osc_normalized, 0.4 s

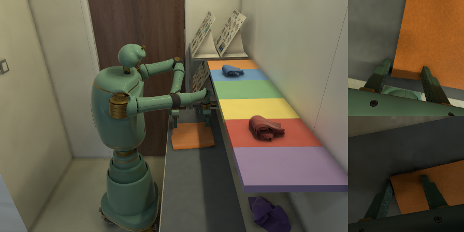R 569 97 866, 7 -4 -100, 5 -100 4, 51. L 354 84 866, 0 -4 -100, 6 -100 4, 53. Base. Camera 415 -1417 1767, -4 87 -49, 100 3 -3

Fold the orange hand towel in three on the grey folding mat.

[0.002, -0.032, -0.001, -0.003, -0.003, 0.006, 0.30, 0.001, -0.033, -0.004, 0.007, -0.001, 0.001, 0.25, 0.000, 0.000, 0.000]
